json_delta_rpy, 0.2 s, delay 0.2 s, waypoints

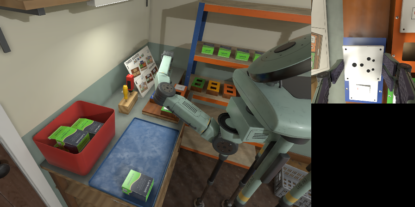R 500 -565 119, 5 -14 -99, -94 32 -9, 74. Base. Camera 588 548 788, -3 -80 -60, -100 -1 6

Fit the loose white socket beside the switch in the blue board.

{"arm": {"position": {"x": 0.9, "y": -1.0, "z": -2.4}, "rotation": {"roll": -0.3, "pitch": -0.1, "yaw": 0.1}, "grip": 0.54}, "base": {"forward": 0.0, "left": 0.1, "turn_left": 0.0}}
